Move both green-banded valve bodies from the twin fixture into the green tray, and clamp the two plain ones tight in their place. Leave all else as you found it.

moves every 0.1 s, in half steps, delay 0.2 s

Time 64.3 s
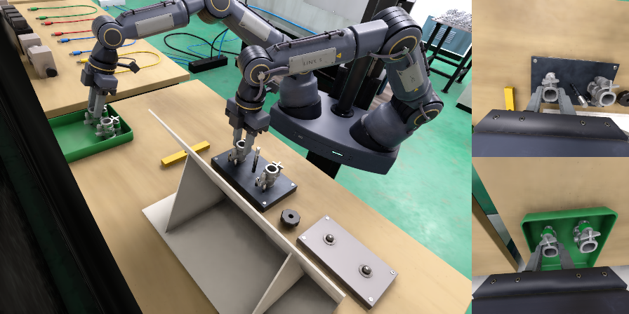C542 R415631431474594478564500423031e495563487 L521627401500600500564500424031e596549416

hold
hold
hold
R503486503 L502488501
R503464503 L502466501
R514444496500500500500 L505442497500494500516
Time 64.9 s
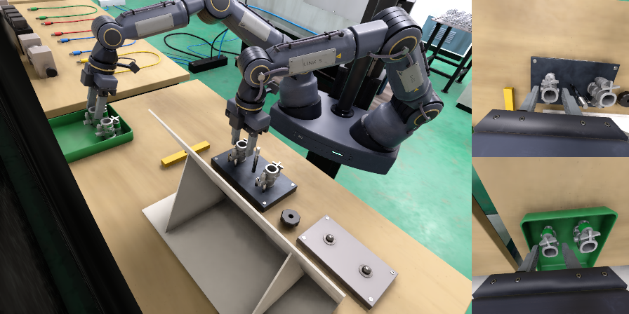C542 R415632431474594478564500423046e495564487 L521627401500600500564500424046e596549416

R536436488501500498503e516474500 L511422486500484500500
R566446477504500495500e524462502 L525424466500470500500
R596468465508500491500 L543444439500452500500
R619484456510500488500 L559468413500434500500
R631496455511500486495 L568490398500420500500
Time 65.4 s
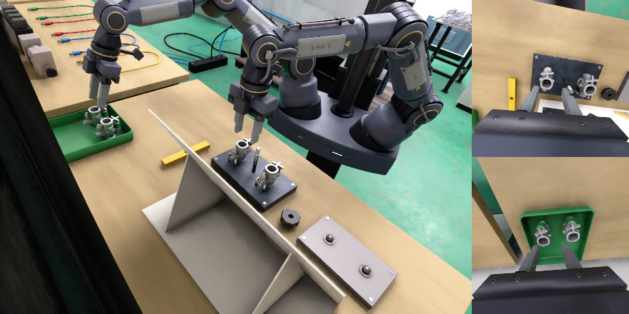C542 R419621430475594479564500423046e499557487 L522615399500600500570500429046e599546417

R631502455513500485500 L571504395500412500500
R631504455513500485500 L571508395500406500500
R631506455514500483505 L567516400500408500500
R632506456513500485500 L563532404500412500500
R622516459511500486500e511496471 L552554424500422500500
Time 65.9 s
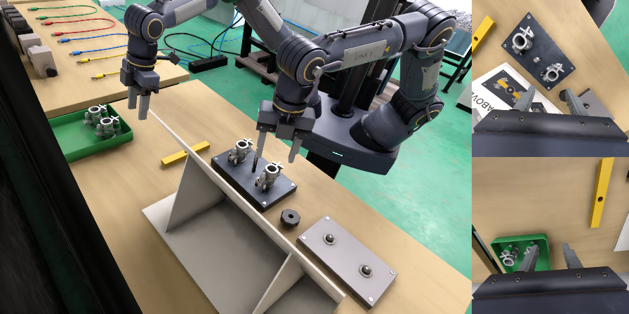C542 R453619417487599489564500423049e509546484 L539610372500600500600500496062e608543409

R609534463510500488500 L536576450498434499500
R583548472506500489500 L518580476498450499500
R550552484504500493500 L508568491499466502500
R522538495 L504542498499482502500
R507518501501500498500 L503516503
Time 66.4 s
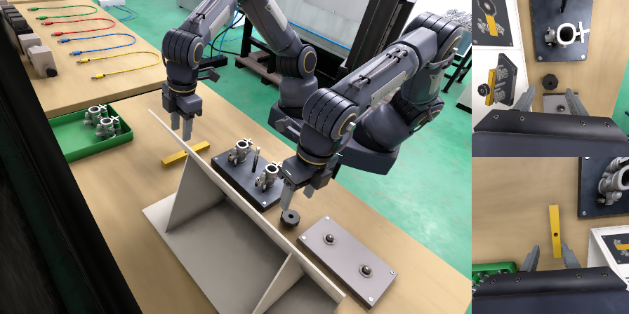C542 R482626406498600499564500423044e513544477 L550625355500600501581499558062e608546403

hold
L502498501
hold
hold
hold
R500500500
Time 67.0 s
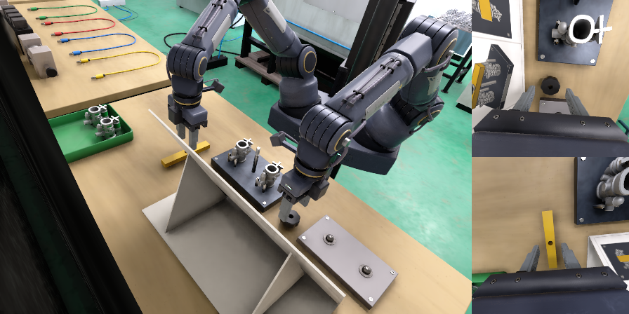C542 R485631406500600500564500423044e512546475 L550631355500600500577500564062e607547403

hold
hold
hold
R503520503 L502520501500502500500
R503542503500498500500 L502542501500504500500
R502550501 L503552500500504500500
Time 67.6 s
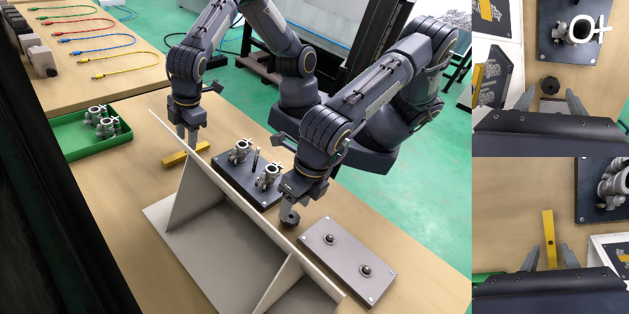C542 R484632406500600500564500423044e512546474 L550631354500600500577500564062e607547403

R503542500 L504544501
R503524500 L503524503
hold
L502500501
hold
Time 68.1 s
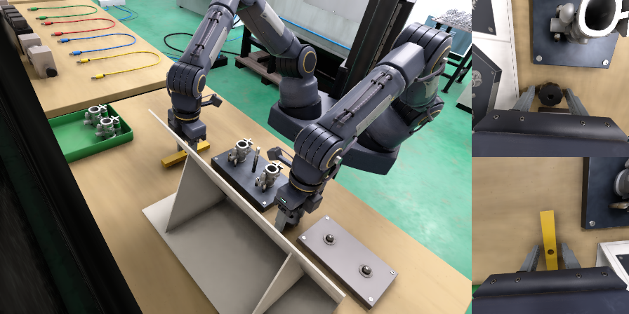C542 R484642406500600500564500424044e509549472 L550641355500600500578500563062e605550401

R503498503500500500460 L503498500500500500460
R503498503500500500460 L503498500500500500460
R502498501500500500460 L503498500500500500460
hold
R503498500500500500460 L502500501500500500460
R503498500500500500473 L503500503500500500490
L503500503500500500490
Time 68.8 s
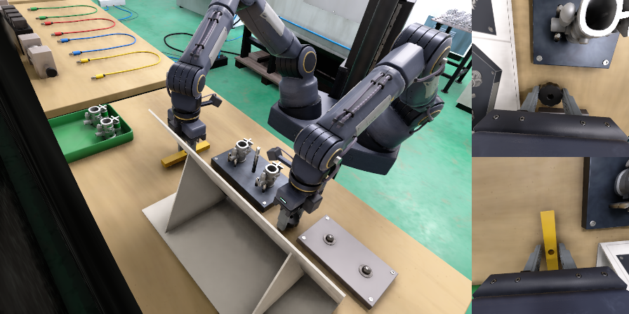C542 R484642406500600500564500424027e509550472 L550641354500600500578500563044e605551401

L502500501500500500490
R503494500 L502498501
R503474500 L502490501
R502444501 L503478500
R502408501 L503466500
R507384501499496502500 L504458501
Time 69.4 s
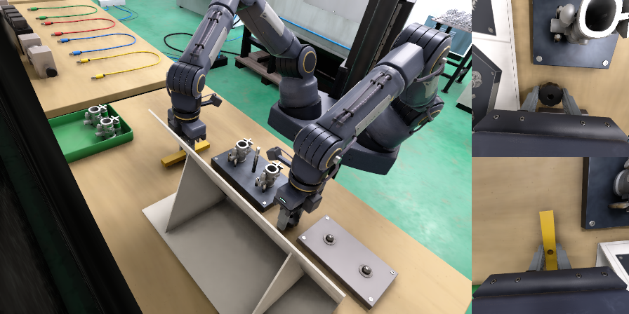C542 R484641406501600500564500424022e510549472 L550641355500600500578500563044e605550401

R528378492500470500500 L502448501
R551392485500440500500e518480510 L503440500
R576424477500416500500e513488503 L504434498
R589460475500404500500e509494495 L508432496
R595482470500398500500e506500487 L515434491
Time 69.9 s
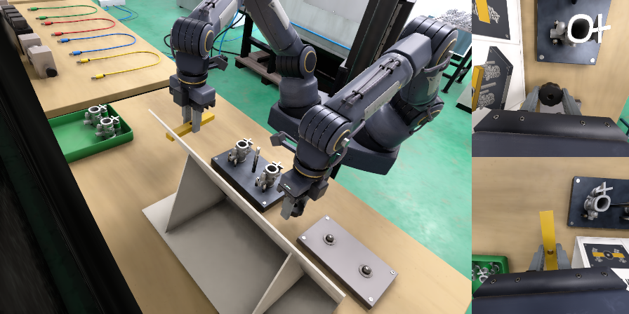C542 R489614404501600500579499439022e516542477 L550630354500600500578500563044e607547403

R597490471500394500500 L524436484
R599494471500396500500 L532452477
R602496470500400500500 L537464474
R599502471499420502500 L537476474
R586512475500446500500 L532484477
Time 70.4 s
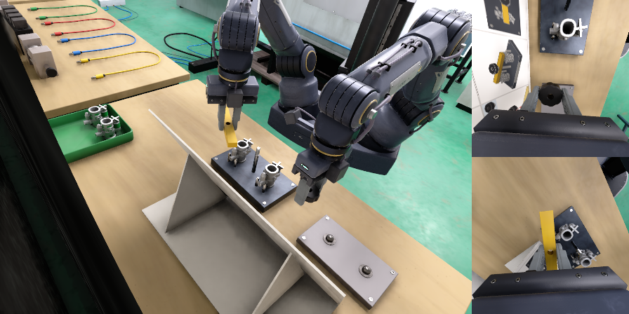C542 R513609397500600500597500526022e518541474 L554614351500600500578500563044e612543403

R554524485498472499500 L525492482
R522530495 L519496487
R504520501
L504498501
hold
